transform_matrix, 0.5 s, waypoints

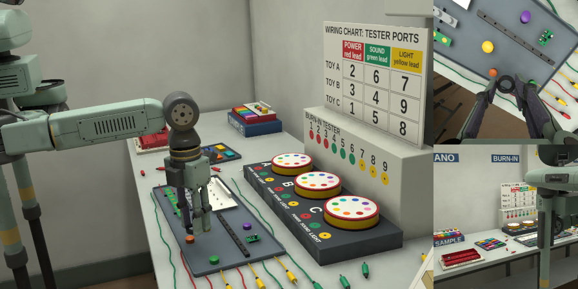R 539 -406 69, 0 0 -100, 57 -82 0, 35. Base. Camera 420 -1267 522, 20 93 -31, 97 -24 -9
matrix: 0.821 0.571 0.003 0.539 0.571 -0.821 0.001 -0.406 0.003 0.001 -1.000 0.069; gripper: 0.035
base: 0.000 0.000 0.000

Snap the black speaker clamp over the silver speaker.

matrix: 0.888 0.460 0.001 0.547 0.460 -0.888 -0.001 -0.217 0.000 0.001 -1.000 0.069; gripper: 0.024
